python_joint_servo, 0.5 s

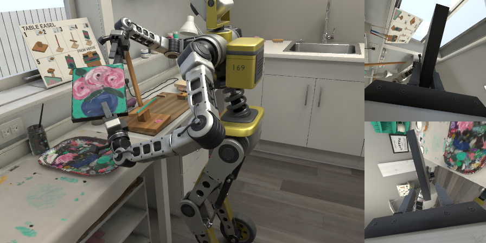R joints 78 -2 -56 75 -78 72 48, 402 203 372, -26 80 -54, 27 -48 -84, 50. L joints -48 49 22 104 17 66 -37, 325 379 251, 69 -51 52, -28 47 83, 21. Torso joints 410. Base. Camera -344 1146 617, 40 -82 -40, -91 -42 -4
right.servo_j([1.366, -0.037, -0.984, 1.313, -1.360, 1.257, 0.830])
right.gripper.move(0.050)
left.servo_j([-0.842, 0.858, 0.386, 1.813, 0.299, 1.154, -0.651])
left.gripper.move(0.021)
torso.move(0.410)
base.move(0.000, 0.000, 0.000)

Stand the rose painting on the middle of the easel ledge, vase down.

right.servo_j([1.335, -0.109, -1.038, 1.294, -1.415, 1.178, 0.831])
left.servo_j([-0.835, 0.855, 0.381, 1.813, 0.302, 1.159, -0.654])
left.gripper.move(0.000)
